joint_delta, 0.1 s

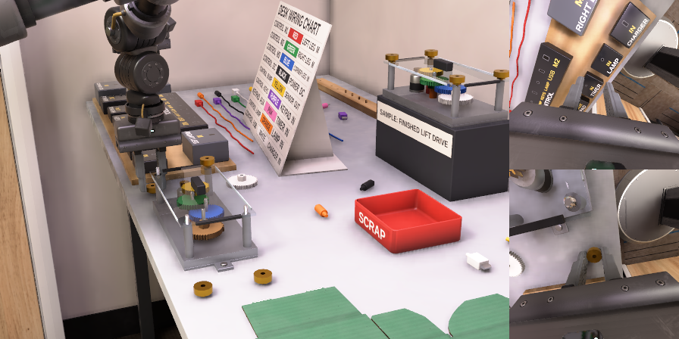R joints 107 1 -119 117 -57 3 -69, 400 -45 825, 0 0 -100, -100 -3 0, 25. L joints 120 29 -111 125 -70 18 -66, 434 192 953, 0 0 -100, -94 -33 0, 35. Torso joints 654. Base. Camera 251 -1207 1272, 27 90 -35, 95 -30 -3

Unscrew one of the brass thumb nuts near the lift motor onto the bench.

R497499498498500498499496 B500500500
